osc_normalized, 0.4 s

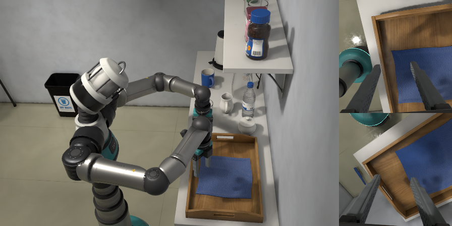R 437 -19 192, 0 0 -100, 61 80 0, 59. L 426 229 152, 0 0 -100, 100 -4 0, 58. Camera 507 -996 1285, -14 76 -63, 99 13 -7

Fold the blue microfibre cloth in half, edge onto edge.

[-0.011, 0.021, -0.128, -0.002, 0.001, -0.432, -0.29, 0.018, -0.036, -0.083, 0.000, 0.000, 0.000, -0.27]
